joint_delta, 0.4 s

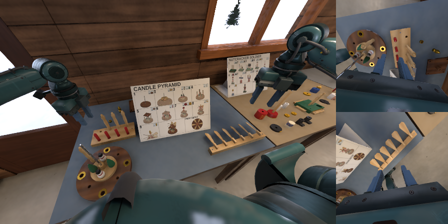R joints 124 93 -105 110 -85 109 52, 329 -472 280, -1 0 -100, -57 -82 1, 50. L joints 90 40 -86 87 90 -94 -65, 520 209 203, 0 0 -100, 93 -37 0, 34. Torso joints 397. Base. Head -17 43. Camera 108 -24 550, 69 -21 -69, -29 -96 0

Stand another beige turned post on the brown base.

R500500500500501501500500 L489346491233478524450500 B500500500 E499500
